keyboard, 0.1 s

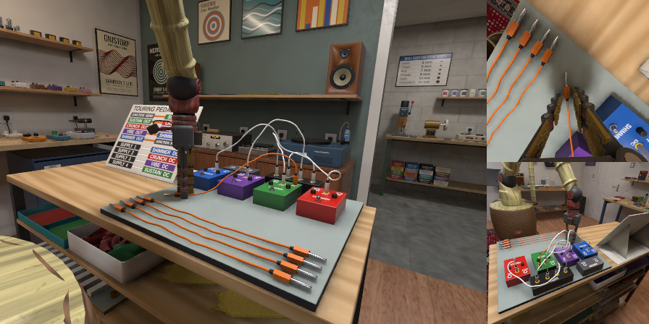R -154 219 652, 0 100 0, -14 0 99, 24. Camera 253, 1 20 98, 100 -4 0

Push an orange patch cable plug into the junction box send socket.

> x10
